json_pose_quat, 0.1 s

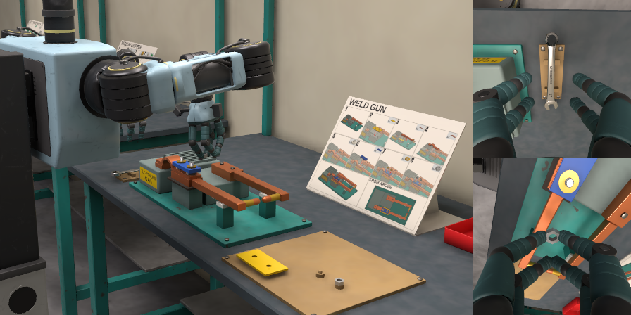R 435 5 165, 7 -15 -99, 93 36 1, 11, tips 19 -13 130, 19 14 131, -19 5 128, -19 -6 128. L 449 424 130, 3 3 -100, 11 99 3, 49, tips 19 33 131, 19 -32 131, -19 -32 131, -19 33 131. Base. Camera -524 -1289 611, 60 75 -27, 78 -63 1
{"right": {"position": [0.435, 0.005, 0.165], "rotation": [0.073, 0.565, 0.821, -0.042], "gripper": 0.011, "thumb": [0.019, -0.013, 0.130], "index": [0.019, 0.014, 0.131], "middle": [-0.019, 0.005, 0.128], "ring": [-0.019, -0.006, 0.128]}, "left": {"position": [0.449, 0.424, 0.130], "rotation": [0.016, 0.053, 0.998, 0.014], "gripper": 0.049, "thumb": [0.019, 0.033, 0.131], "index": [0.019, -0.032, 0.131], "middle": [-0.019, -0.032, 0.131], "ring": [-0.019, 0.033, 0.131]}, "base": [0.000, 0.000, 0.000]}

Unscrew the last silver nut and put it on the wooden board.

{"right": {"position": [0.424, -0.077, 0.164], "rotation": [0.058, 0.723, 0.686, -0.061], "gripper": 0.000, "thumb": [0.019, 0.001, 0.124], "index": [0.020, -0.011, 0.118], "middle": [-0.019, -0.009, 0.120], "ring": [-0.019, 0.008, 0.120]}, "left": {"position": [0.449, 0.425, 0.130], "index": [0.019, -0.033, 0.131], "middle": [-0.019, -0.033, 0.131]}}
